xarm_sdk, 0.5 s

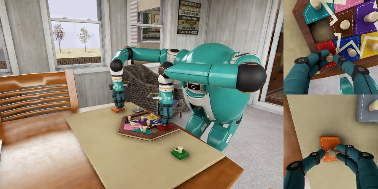R 523 -232 43, 0 -1 -100, 2 100 -1, 24, tips 0 -21 145, 12 20 147, -12 20 147. L 452 98 55, 0 0 -100, -35 -94 1, 7, tips 0 13 146, 12 -11 148, -12 -12 147. Base. Camera 942 640 403, -53 -79 -29, -83 56 0
right.set_servo_cartesian([523.4, -232.4, 43.4, -179.4, -0.2, 179.0])
right.set_gripper_position(161)
right.move_thumb(0.0, -20.6, 145.2)
right.move_index(11.5, 20.3, 146.8)
right.move_middle(-11.5, 20.4, 146.6)
left.set_servo_cartesian([452.3, 97.6, 54.6, 179.7, 0.1, -20.4])
left.set_gripper_position(50)
left.move_thumb(0.0, 13.1, 146.4)
left.move_index(11.5, -11.1, 147.7)
left.move_middle(-11.5, -11.8, 147.2)
base.move(0.0, 0.0, 0.0)

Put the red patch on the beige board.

right.set_servo_cartesian([524.6, -227.4, 77.5, -179.5, -0.2, 179.0])
right.set_gripper_position(171)
right.move_thumb(0.0, -21.3, 145.1)
right.move_index(11.5, 21.3, 147.0)
right.move_middle(-11.5, 20.5, 146.6)
left.set_servo_cartesian([452.3, 97.4, 62.3, 179.7, 0.2, -20.4])
left.set_gripper_position(0)
left.move_thumb(0.0, 6.1, 143.4)
left.move_index(11.5, -7.7, 145.6)
left.move_middle(-11.5, -8.8, 145.0)
base.move(-0.1, 0.0, 0.0)
